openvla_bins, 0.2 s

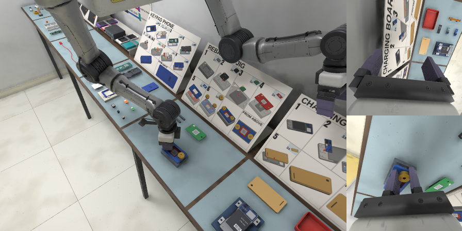R -20 112 855, 1 69 73, 13 -72 68, 24. L 455 -35 608, 23 85 47, -79 45 -42, 94. Base. Camera 747, 0 -69 -73

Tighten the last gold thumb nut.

128 128 128 128 128 128 104 128 128 128 128 128 128 255 128 128 128
